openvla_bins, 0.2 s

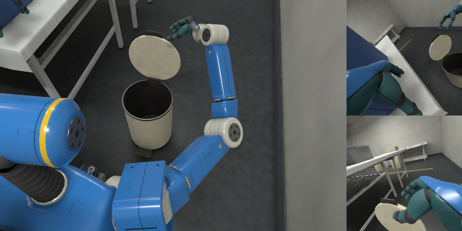R -7 -328 905, -82 15 55, 23 -80 56, 45, tips 15 17 124, 21 77 125, 4 76 125. L -470 -276 662, -2 55 84, -24 81 -54, 96, tips 15 12 123, 21 -106 124, 4 -106 125. Base. Camera 1220, 3 -55 -84

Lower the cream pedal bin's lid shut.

126 118 136 132 117 135 120 128 128 128 128 128 128 128 128 128 128 128 128 128 128 128 255 128 128 128 128 128 128 128 128 128 128 128 128
